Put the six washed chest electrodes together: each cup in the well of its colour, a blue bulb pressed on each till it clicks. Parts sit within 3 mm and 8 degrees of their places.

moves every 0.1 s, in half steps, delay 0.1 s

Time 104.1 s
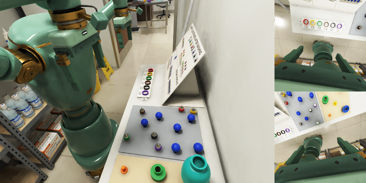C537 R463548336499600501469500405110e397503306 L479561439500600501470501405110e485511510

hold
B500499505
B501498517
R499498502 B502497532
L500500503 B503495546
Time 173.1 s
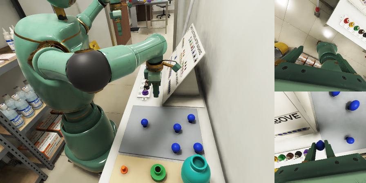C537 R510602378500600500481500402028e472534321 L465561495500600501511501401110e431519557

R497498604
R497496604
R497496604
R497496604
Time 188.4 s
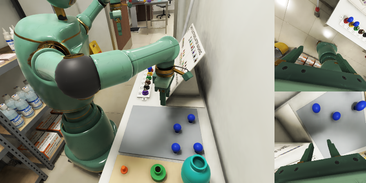C537 R519601362500600500457500409046e466534315 L465561495500600500511500401110e431519557

R591508449498506499500
R587512461498506499500
R567518475
R544522483500502497500
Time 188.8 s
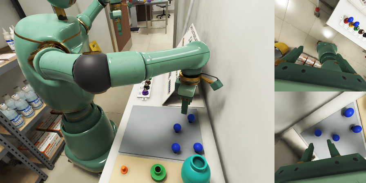C537 R538603352499600500453500412046e472536321 L465561495500600500511501401110e431519557

R521516491
R508506496
R503500500498500499500
hold
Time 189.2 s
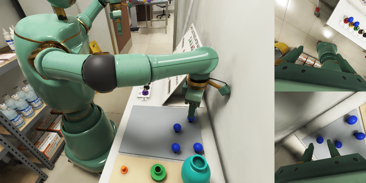C537 R542606350500600500453500412046e475538324 L465561495500600500511501401110e431519557

hold
R499516502
R500534503
R502542501
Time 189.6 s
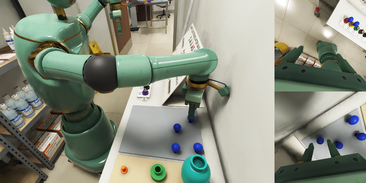C537 R542609350500600500453500412046e476539325 L465561495500600500511500401110e431519557

R500540500
R498528499
R498516499
hold
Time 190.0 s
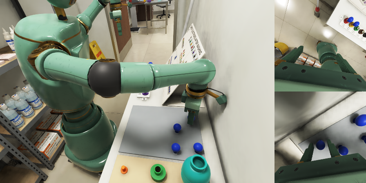C537 R542617350500600500453500412046e477543325 L465561495500600500511500401110e431519557

hold
R500498500500500500472
hold
hold
hold
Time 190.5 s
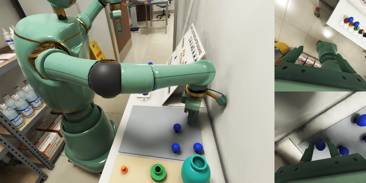C537 R542617351500600500453500412046e477544325 L465561495500600500511500401110e431519557

hold
hold
hold
hold
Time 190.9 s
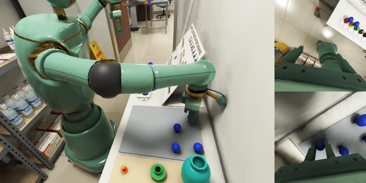C537 R542617350500600500452500412028e477543325 L465561495500600500511500401110e431519557

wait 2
R497478500
R493454503
R480442508
R465442514
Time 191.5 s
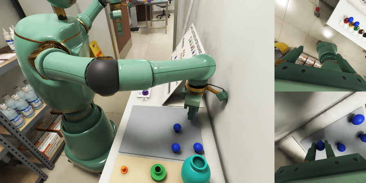C537 R541611351500600500453500412028e476541325 L465561495500600500511500401110e431519557

R445456522500496500500
R426474531502494501500
R416488541502494501500
R415494553500492503500
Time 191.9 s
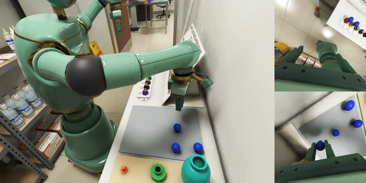C537 R530603356501600500455500411028e469536318 L465561495500600500511500401110e431519557

R424498568500492503500
R437498581502492501500
R452498591502490501500
R464496598502488501500
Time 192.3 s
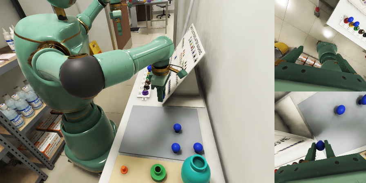C537 R513602372501600500461500408028e467535316 L465561495500600500511500401110e431519557

R477496601499490502500
R484496604500490500500
R487498604502490501500
R485498603503490500500
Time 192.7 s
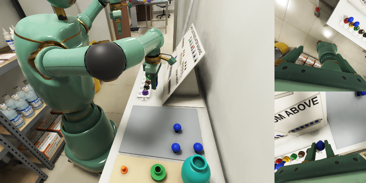C537 R509601395500600499468499405028e477533328 L465561495500600501511501401110e431519557

R485496603503490500500e536492580
R488496602501490498500
R488496602500490500500
R488498599502492501500
